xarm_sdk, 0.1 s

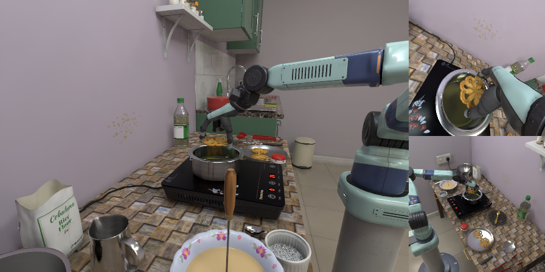R 545 160 176, 7 -1 -100, 97 -25 7, 81, tips 15 -3 124, 24 97 126, 6 90 125, -10 41 61, -22 40 55. Camera 380 789 380, 30 -91 -27, -95 -31 0
arm.set_servo_cartesian([545.5, 159.8, 176.4, 175.9, -0.4, 75.6])
arm.set_gripper_position(721)
arm.move_thumb(14.9, -2.9, 124.5)
arm.move_index(24.0, 96.8, 125.8)
arm.move_middle(5.9, 90.3, 125.4)
arm.move_ring(-9.9, 41.2, 60.8)
arm.move_little(-21.7, 40.2, 55.2)

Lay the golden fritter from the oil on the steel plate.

arm.set_servo_cartesian([545.9, 158.5, 178.4, 175.8, -0.3, 75.6])
arm.set_gripper_position(589)
arm.move_thumb(14.8, 1.4, 125.1)
arm.move_index(23.9, 94.6, 126.2)
arm.move_middle(6.0, 89.1, 125.3)
arm.move_ring(-10.0, 41.4, 60.6)
arm.move_little(-21.4, 40.2, 55.1)
